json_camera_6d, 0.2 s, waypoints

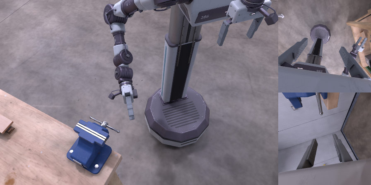R -33 113 957, 19 91 -38, 2 38 92, 47. L 334 -191 734, 4 55 84, -96 26 -12, 104. Camera 1803, -4 -55 -84
{"right": {"position": [-0.033, 0.113, 0.957], "rotation": [-0.982, 0.179, -0.056, 0.018, 0.385, 0.923], "gripper": 0.047}, "left": {"position": [0.334, -0.191, 0.734], "rotation": [0.285, 0.796, -0.534, -0.958, 0.261, -0.123], "gripper": 0.104}}

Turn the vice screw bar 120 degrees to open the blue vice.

{"right": {"position": [-0.079, 0.100, 0.975], "rotation": [-0.996, -0.018, 0.086, 0.069, 0.445, 0.893], "gripper": 0.047}, "left": {"position": [0.334, -0.191, 0.734], "rotation": [0.285, 0.795, -0.535, -0.958, 0.260, -0.123], "gripper": 0.104}}
